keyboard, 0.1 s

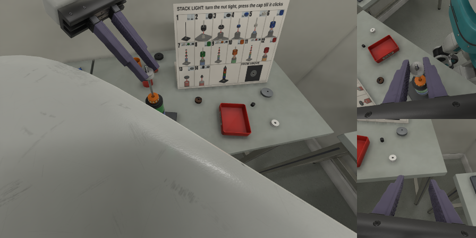R 457 306 77, 4 70 71, 100 0 -5, 50. L -68 203 240, 60 71 -38, -54 0 -84, 27. Base. Head 35 60. Camera 473, 0 87 50, 100 0 0

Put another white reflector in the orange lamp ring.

L> f1 x4
